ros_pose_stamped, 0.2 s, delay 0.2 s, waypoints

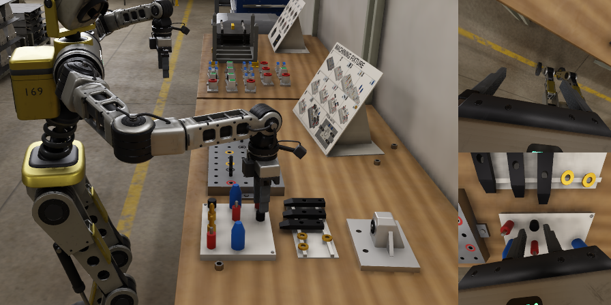R 446 -462 66, 0 0 -100, 0 -100 0, 36. L 322 321 182, 0 0 -100, 0 -100 0, 110. Base. Camera 100 -1516 690, 22 88 -41, 97 -24 2
right_pose: {position: {x: 0.4464, y: -0.4623, z: 0.0660}, orientation: {x: 1.000, y: 0.001, z: 0.001, w: 0.002}}
right_gripper: {position: 0.0355}
left_pose: {position: {x: 0.3220, y: 0.3210, z: 0.1817}, orientation: {x: -1.000, y: 0.000, z: 0.000, w: 0.000}}
left_gripper: {position: 0.1100}
base: {forward: 0.0000, left: 0.0000, turn_left: 0.000}

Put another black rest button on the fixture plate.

right_pose: {position: {x: 0.4468, y: -0.4621, z: 0.0465}, orientation: {x: 1.000, y: 0.002, z: 0.000, w: 0.001}}
left_pose: {position: {x: 0.3225, y: 0.3201, z: 0.1814}, orientation: {x: -1.000, y: 0.000, z: 0.000, w: 0.001}}
